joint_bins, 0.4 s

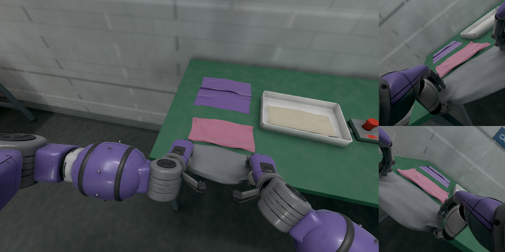R joints 29 40 -49 126 -10 -73 62, 410 -125 22, 20 0 -98, 98 0 20, 34, tips 15 21 124, 24 70 125, 6 70 125, -10 40 66. L joints 66 42 -92 124 -5 -82 92, 415 84 22, 21 0 -98, -98 0 -21, 37, tips 15 -19 125, 24 -71 125, 6 -71 125, -10 -40 66. Torso joints 475. Base. Head 12 50. Camera 140 16 540, 63 13 -77, 21 -98 0

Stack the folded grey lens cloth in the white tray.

131 128 130 128 139 123 124 59 128 132 128 128 123 128 128 123 128 128 128 128 130 128 131 128 141 129 124 62 128 124 127 128 132 128 128 132 128 128 128 128 128 128 128 128 128 128
